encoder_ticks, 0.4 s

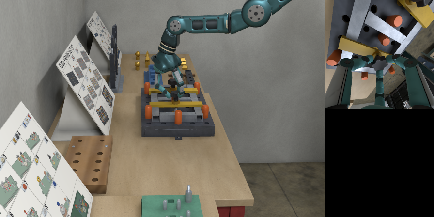R joints 16 41 43 7 -62 163, 568 -142 76, -29 1 -96, -96 2 29, 34, tips 0 -26 152, 22 12 151, -22 13 152. Torso joints 837. Base. Camera 678 1305 599, -4 -93 -37, -100 4 1
2233,2516,2542,2124,1338,3905,34,0,-26,152,22,12,151,-22,13,152,837,0,0,2048

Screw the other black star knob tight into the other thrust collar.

2235,2515,2544,2159,1325,3812,38,0,-29,152,24,14,152,-24,14,153,837,0,0,2048
